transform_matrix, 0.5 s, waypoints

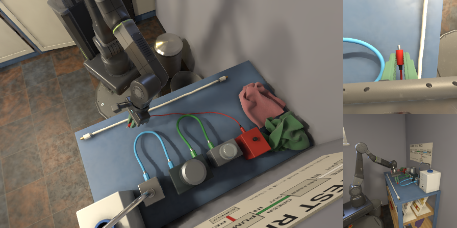R 449 -235 71, -13 -40 -91, -96 29 1, 13. Base. Camera 727 -316 785, -23 28 -93, 77 64 0
matrix: -0.259 -0.958 -0.126 0.449 -0.869 0.288 -0.402 -0.235 0.421 0.006 -0.907 0.071; gripper: 0.013
base: 0.000 0.000 0.000

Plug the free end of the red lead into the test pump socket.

matrix: 0.259 -0.959 0.116 0.529 -0.870 -0.284 -0.403 -0.171 0.419 0.004 -0.908 0.078; gripper: 0.000
